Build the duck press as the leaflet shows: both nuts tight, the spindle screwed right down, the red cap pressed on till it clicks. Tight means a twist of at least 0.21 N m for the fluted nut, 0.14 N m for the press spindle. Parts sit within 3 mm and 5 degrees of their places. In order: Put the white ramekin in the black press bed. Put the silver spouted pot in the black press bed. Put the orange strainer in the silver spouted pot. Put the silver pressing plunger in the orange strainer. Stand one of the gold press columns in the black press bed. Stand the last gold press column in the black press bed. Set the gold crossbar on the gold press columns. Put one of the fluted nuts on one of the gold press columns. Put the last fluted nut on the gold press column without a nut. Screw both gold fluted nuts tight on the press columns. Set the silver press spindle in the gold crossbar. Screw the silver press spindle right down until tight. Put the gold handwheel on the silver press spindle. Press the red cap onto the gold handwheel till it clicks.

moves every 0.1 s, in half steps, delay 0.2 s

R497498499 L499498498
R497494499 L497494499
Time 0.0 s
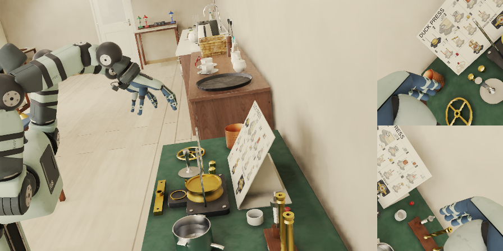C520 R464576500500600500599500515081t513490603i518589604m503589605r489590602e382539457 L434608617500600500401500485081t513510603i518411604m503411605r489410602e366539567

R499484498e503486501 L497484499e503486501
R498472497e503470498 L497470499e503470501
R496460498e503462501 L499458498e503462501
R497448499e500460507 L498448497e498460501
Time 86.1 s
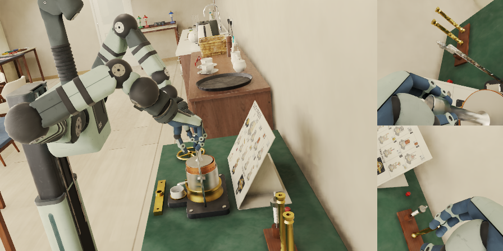C520 R486594465500600500591500542019t513523604i520555605m505555605r492534555e402553435 L486628557512599500430508571008t513471604i520449605m504450605r491464547e435522596

hold
L498508501
L497522502
L497526502
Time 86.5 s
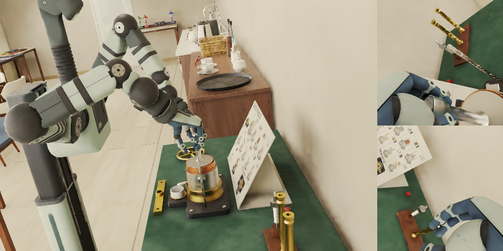C520 R486594465500600500591500542019t513523604i520555605m505555605r492534555e402553435 L486629556512599500430508571008t513471604i520449605m504450605r491464547e436522596

L498526501
L497524499
L496524501e524524507
L497524502e530528519
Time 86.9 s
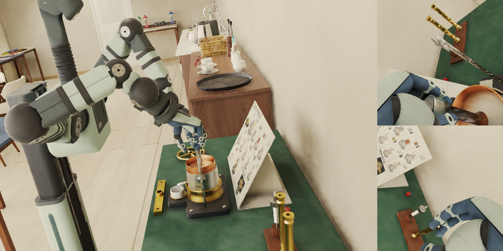C520 R487594464500600500591500542019t513523604i520555605m505555605r492534555e402553435 L486637556512599500430508571008t513471604i520449605m504450605r491464547e441527594

L497524502e526528514
L497524502
L497524499
L497524499
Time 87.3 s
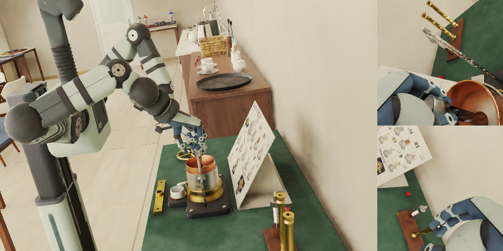C520 R486594465500600500591500542019t513523604i520555605m505555605r492534555e402553435 L486643556512599500430508571008t513471604i520449605m504450605r491464547e447533597

L497522502t499483494m501509496
L499518503
L498512501
L498504501
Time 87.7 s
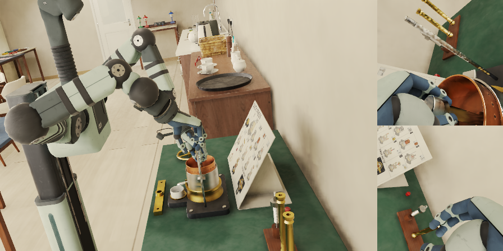C520 R486594464500600500591500542019t513523604i520555605m505555605r492534555e402553435 L486650556512599500430508571009t512471604i520449605m505450605r491464547e450538596

hold
L497494502
hold
hold
L497492502
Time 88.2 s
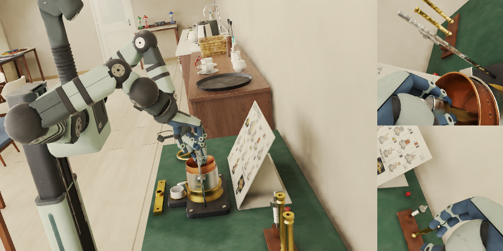C520 R486594464500600500591500542019t513523604i520555605m505555605r492534555e402553435 L486650556512599500430508571009t512471604i520449605m506450605r491464547e451539595

L497490502
L497490502
L496494505
L496498505
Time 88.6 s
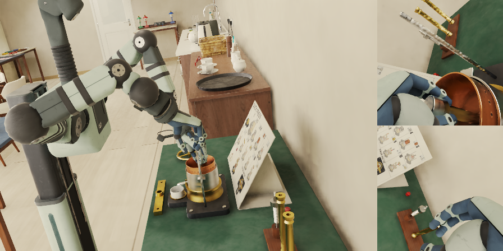C520 R486594465500600500591500542019t513523604i520555605m505555605r492534555e402553435 L486649556512599500430508571009t512471604i520449605m506450605r491464547e450538596

L497502502
hold
hold
Lt501483494
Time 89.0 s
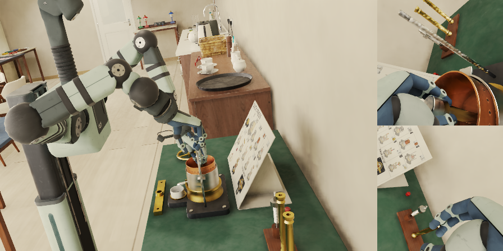C520 R486594465500600500591500542019t513523604i520555605m505555605r492534555e402553435 L486650557512599500430509571009t512471604i520449605m506450605r491464547e451539596

hold
L498500501t501487496i499507498m499507497
Lt500496499i500502499m500503499
L497498502t500501500i500499500m500499500
hold
Li499499500m500499500
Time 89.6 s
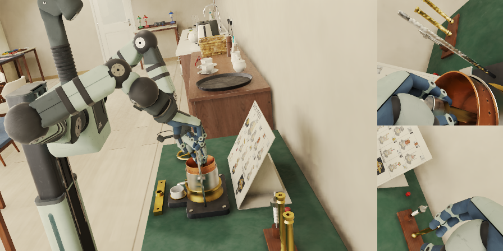C520 R486594465500600500591500542019t513523604i520555605m505555605r492534555e402553435 L486650557512599500430509571010t512472605i520449605m505449605r491464547e451539596

Lt500501500m500499500
Lt500503500i500497500m500497500
Lt500508499i500492500m500493499r500501502
Lt501510499i500488500m500490499r500501504
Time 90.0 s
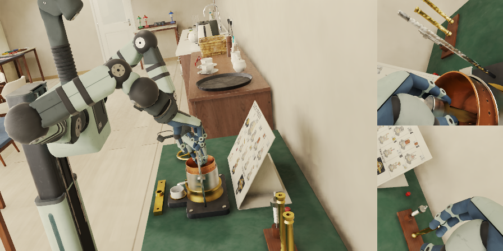C520 R486594464500600500591500542019t513523604i520555605m505555605r492534555e402553435 L486650557512599500430509571015t512474605i519447605m505447606r491464547e451539596

Lt501510500i500489501m500490500r500501504
Lr500501505
Li500498500r500501504
Li500501500r500501504
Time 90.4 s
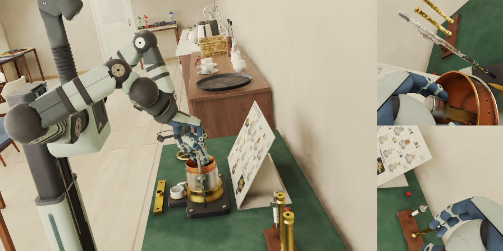C520 R486594465500600500591500542019t513523604i520555605m505555605r492534555e402553435 L486650557512599500430509571038t513485604i520434606m505435605r491466553e451539596

Lt500501500
L499494503
L498474504
L497452502
